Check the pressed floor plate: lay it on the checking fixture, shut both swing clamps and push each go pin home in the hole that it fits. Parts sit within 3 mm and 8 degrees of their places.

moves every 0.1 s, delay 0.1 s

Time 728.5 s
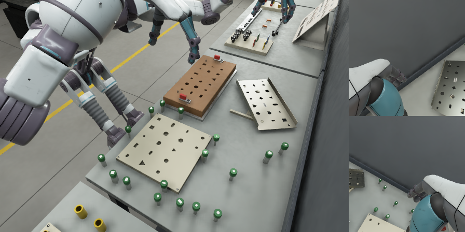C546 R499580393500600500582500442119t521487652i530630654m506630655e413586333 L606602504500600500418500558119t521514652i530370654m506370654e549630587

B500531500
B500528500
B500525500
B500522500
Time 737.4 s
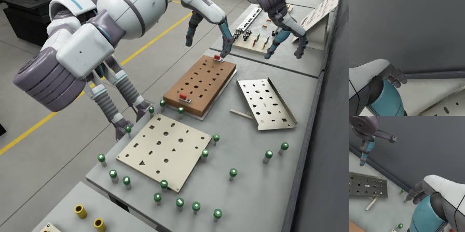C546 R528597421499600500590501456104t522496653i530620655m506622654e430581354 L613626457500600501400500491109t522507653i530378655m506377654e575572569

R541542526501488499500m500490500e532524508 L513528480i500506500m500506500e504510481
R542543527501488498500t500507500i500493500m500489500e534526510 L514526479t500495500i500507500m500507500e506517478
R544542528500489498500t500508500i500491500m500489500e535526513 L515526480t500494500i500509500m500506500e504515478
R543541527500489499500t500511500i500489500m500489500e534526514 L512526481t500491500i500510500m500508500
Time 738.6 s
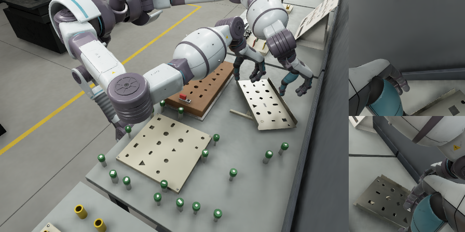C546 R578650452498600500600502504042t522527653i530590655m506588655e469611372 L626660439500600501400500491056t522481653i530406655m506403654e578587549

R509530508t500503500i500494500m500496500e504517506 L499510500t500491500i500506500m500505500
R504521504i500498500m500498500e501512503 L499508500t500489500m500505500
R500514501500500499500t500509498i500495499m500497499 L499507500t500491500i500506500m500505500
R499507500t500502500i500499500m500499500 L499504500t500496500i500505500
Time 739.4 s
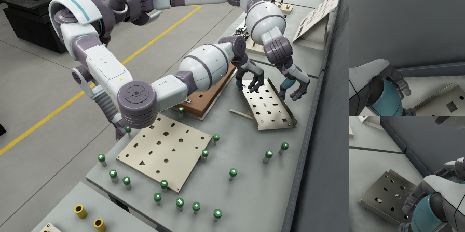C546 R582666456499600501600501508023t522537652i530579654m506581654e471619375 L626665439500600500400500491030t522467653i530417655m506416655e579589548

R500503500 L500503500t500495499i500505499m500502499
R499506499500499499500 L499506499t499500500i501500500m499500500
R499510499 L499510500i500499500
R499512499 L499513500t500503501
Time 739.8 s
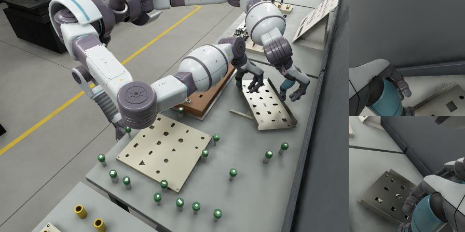C546 R582667456500600501600500509026t521535653i530582654m506582655e471620375 L626667439500600500400500491023t522463652i530421654m506419654e579590548

R499514501 L500515500
R499514501t500501500i500499500m500498499 L501515500t500499500i500501500m501502500
R499513501i501500500m500499499 L500512501t500498500m501501500
R500510500t500505499i500497499m500497499 L499509500t500493498i500504499m501502499
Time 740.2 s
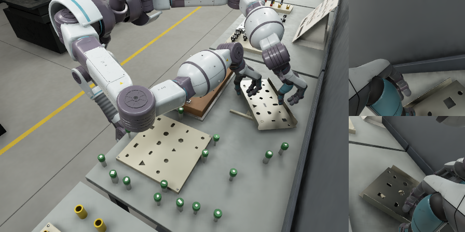C546 R582673456500600501600500509026t521535653i530582654m506582655e470624375 L626673439500600501400500491027t521466653i530419654m505418654e579593548

R500507500t500502500i500498500m500497500 L498506500t500497500i500502500m500502500
R500504500t500503501i500497501m500496501 L499505499t500497500i500504500m500504500
Ri500498501m500496501 Lt500499501
Rt500503500i500496500m500497500 Lt500502500i500499500m499500500
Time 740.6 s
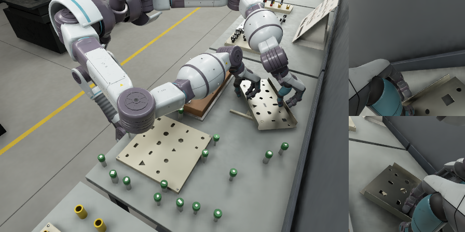C546 R582676456500600501600500509020t521538653i530579654m506578654e470626375 L626675438500600500400500491019t521461653i530422654m506421654e579594547

Rt500506499i500495499m500497499 Lt501492498i500505499m500503499
Rt501513496i500490497m500495498 Lt502486496i500509497m500505498
R500503499t502519493i500486495m500493497 Lt503477493i500515495m501508497
Rt502521492i499485495m500492497 Lt502481494i500512496m500506498
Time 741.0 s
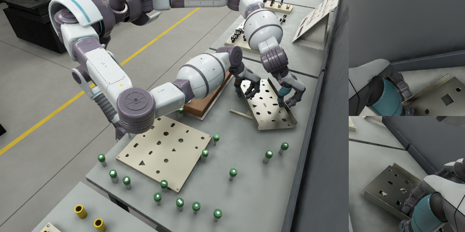C546 R582676456500600501600499509010t522544652i530575654m506574654e470626375 L625676438500600500400500491009t522455651i530427653m506425653e579595547

R501501499 L501501500500500499500m500504499
Rt501514495e501497500 Lt502487495i499509497m500503499
Rt502515495i500491497 Lt502486494i499511496m500504499
Ri500490497m500496499 Lt502485494
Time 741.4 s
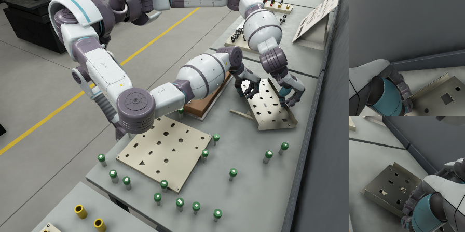C546 R582676456500600501600500509000t522551650i529568652m506569652e470626375 L625676438501600500400501491000t522448650i530431652m506430652e579595547

Rt502516494m500495498
Ri500489496m501494498 Li500511496m500504499
Lt502484494i500512496
hold
Rt501517494i499488496m500494498
R501500500 L501500501
R501498500 L501498501t502483493i500512495m501505498
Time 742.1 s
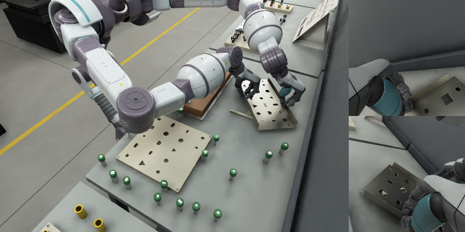C546 R582676455500600501600500509000t523551651i529568653m506569653e470626375 L626676438501600500400501491000t522449650i529432653m506431652e579595547

R501494499t502519493i500487495m500493498 L501494500
R500490500 L500490500
R500487501 L499486500
R500486501t502520491i500486494m501492496 L498485500
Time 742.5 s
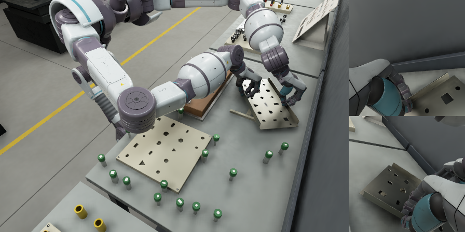C546 R582674455500600501600500509000t522551652i530568653m506568654e470625375 L626674439501600500400501491000t522449651i529432653m507431653e579594548

R500487500 L499486500
R500491500 L499489500
hold
R499498500
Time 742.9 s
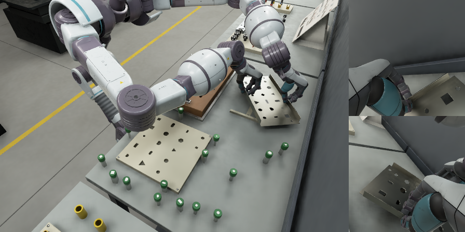C546 R582670455500600501600500509000t523551651i531567653m506568654e470623375 L626670438501600500400501491000t522449651i529432653m507431653e579592548

R499498500
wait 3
R499498500 L499497500
L498497500
hold
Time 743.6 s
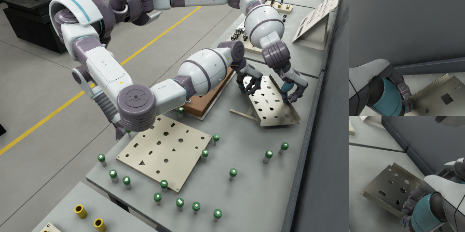C546 R582670455500600501600500509000t523551651i531567653m506568654e470623375 L626670438501600500400501491000t522449651i529432653m507431653e579592548

hold
hold
R499492500 L499492501
R498485499499499500500e501488498 L497485502500499500500
R491473495499496500500e495482492 L491474504500496500500e498485502
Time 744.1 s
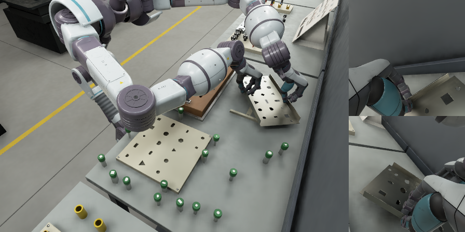C546 R582669455500600501600500509000t523551651i531567653m506568654e470622375 L626669438501600500400501491000t522449651i529432653m507431653e579591548

R483465491500492500500e486481486 L485466505500492500500e498482500
R475465484501487500500e477482481 L478465506500487500500e498483497
R470471480501483501500 L473472507500483501500
R470480477500481501500 L472481508501481501500
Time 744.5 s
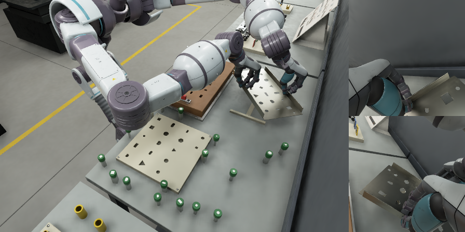C546 R576657452500600500598500521000t523550652i531567653m506567654e464615369 L621657441501600499402501479000t522448650i530431653m507431653e578585549

R472487478500481500500 L472487508501481501500
R473492478501481501500 L471492508501481501500t501484494i500514495
R473493477501481501500e469499485 L469493509501481501500e496488488
R473494477501481501500 L467495509501481501500e495478486
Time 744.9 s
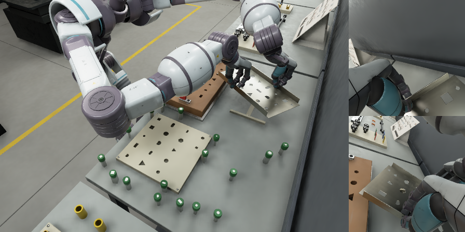C546 R563652442500600500588500548000t523550652i531566653m506567654e450614361 L609652444501600499412500453000t523448650i530431653m507431653e578583546

R473496478500481501500 L466495508501481501500i499515494m500507497e493471486
R474498480500481501500 L466497510501482501500e492470486
R477498483500482501500 L468497511501482501500e490467486
R480498485500482501500 L468498512501481501500t501482493i499515494e489468485
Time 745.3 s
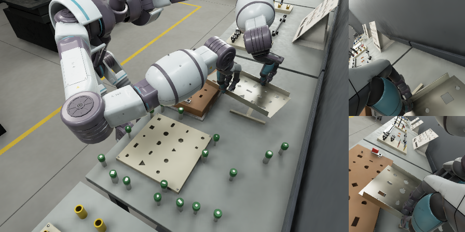C546 R551651433500600500571500570000t523550652i531566653m506567654e439614356 L595651448501600499428500430000t523449651i530432653m506431653e575572541

R483497485500481501500 L469497511501480501500e489471486
R485496486500481501500 L468497512501481501500e493483491
R486498488500481501500 L468497513501481501500e497493496
R489499491500481501500 L469498514501481501500e497493498
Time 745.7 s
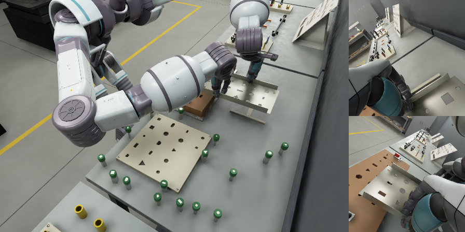C546 R544651427500600500549500587000t523550652i531566653m506567654e434616355 L582651453501600499451500413000t523449651i530432654m506432653e571561536

R491499495500481501500 L469498516501481501500e494484499
R492499498500481501500 L468499518500481501500e495486502
R493498500500481501500 L467498520500481501500e498492507
R496499503500481501500 L468499521500481502500e500497510
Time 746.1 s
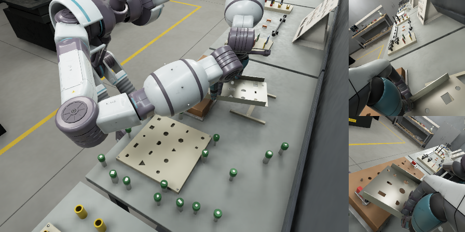C546 R539651423500600500523500597000t523550652i531566653m506567654e436618356 L568651460501600499477500403000t523449651i530432654m506432653e570557537

R498498505499481501500 L470499520500481502500e501499511
R500498508499481501500 L472500520501481501500e502500514
R501498511500481501500 L472499521501481501500e502501515
R502498514500481501500 L473498521500481502500e505508522
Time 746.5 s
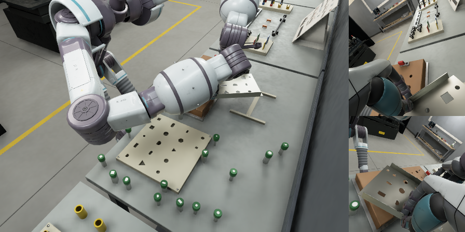C546 R538651425500600499495501600000t523550651i531566653m506568654e444618358 L555651469501600499505499400000t523449652i530432654m506432653e570556541

R503497515499481501500 L475497521500481502500e504506523
R505498519499481501500 L476498522500481501500
R506498520500481500500 L476499523500481501500
R507498523500481500500 L476499523500481501500
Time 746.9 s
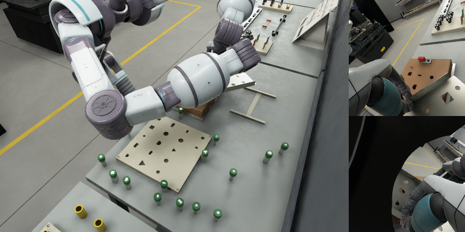C546 R540651431499600499467501594000t523550651i531566653m506568654e455618364 L545651478501600499533499406000t522449652i530432654m506432653e571557551

R508499525499481500500 L477499523500481501500
R507500526499481500500e531497521 L478500523500481501500e503515533
R506502527499481500500e529488519 L479502523500481501500e504520535
R506503528500481501500e528481519 L479503521500481501500e501514533
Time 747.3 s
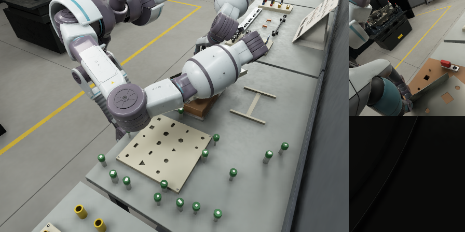C546 R543651441500600499442501581000t523550651i531567653m506568654e468618372 L535652487501600499558499418000t522449652i530432654m506432653e572560563

R506503529500481501500e528477520 L477502519500481502500e498507530
R506505528499482500500e525479520 L478506516499481501500
R505508527499484499500e523480520 L481510514499483501500e499517527
R504510520500488500500e517482515 L487511510500488501500e503525522
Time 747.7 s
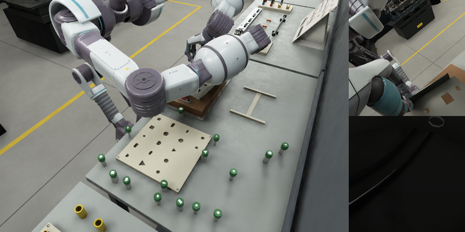C546 R546654453500600499421501562000t523550651i531567653m506567654e480610380 L526654495501600499578499438000t522449652i530432654m506432653e572564576

R503510513500493500500e512491511 L493511506500492501500
R501508506500497500500e505499505 L497509502
R499506502500499500500t503522492e500502501 L498505500
L498501499500499500500
